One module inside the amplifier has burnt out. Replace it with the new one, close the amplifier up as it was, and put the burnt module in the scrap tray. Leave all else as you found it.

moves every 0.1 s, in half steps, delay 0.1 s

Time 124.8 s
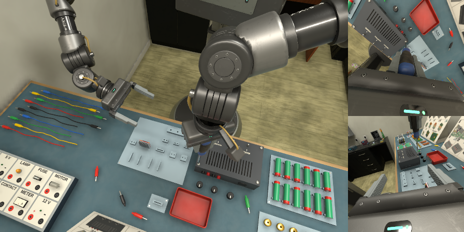C558 R475640339589526461460500408110e404580419 L518627301500600500402500479029e573529310

L502498500500608500500e502500498
L502500500500610500500
L502500500500610500500e500498502
L500498500500608500500e502504498
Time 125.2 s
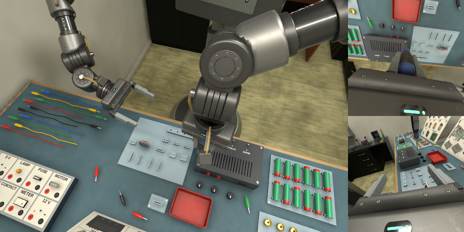C558 R475640339589526461460500408110e404580419 L518627301500600500414500551029e573529310

L500498500500608500500e502504498
L500498500500608500500e502504498
L500498500500610500500e500496502
L500498502500608500500e498496502
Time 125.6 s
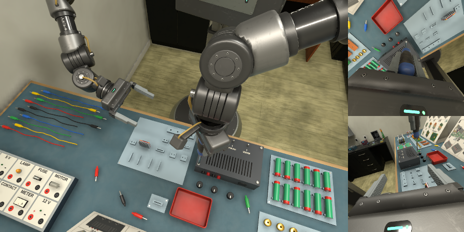C558 R475640339589526461460500408110e404580420 L518627301500600500470500595029e573529310

L500498502500608500500e500498500
L500500500500610500500e500502498
L500500500500606500500e500496502
L500500500500588500500e500500500
